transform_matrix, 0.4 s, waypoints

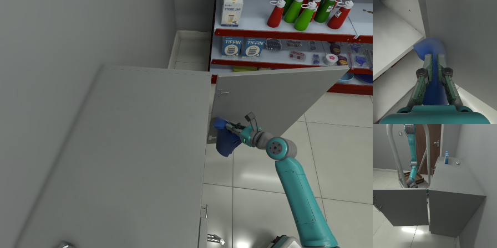R 962 -266 674, 85 2 -53, 2 -100 -1, 8. Camera 779 86 1369, 39 -26 -88, -61 -79 -4
matrix: 0.528 0.015 0.849 0.962 0.003 -1.000 0.016 -0.266 0.849 -0.006 -0.528 0.674; gripper: 0.008

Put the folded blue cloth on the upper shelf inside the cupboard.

matrix: 0.525 0.092 0.846 1.019 0.040 -0.996 0.084 -0.134 0.850 -0.010 -0.527 0.667; gripper: 0.004
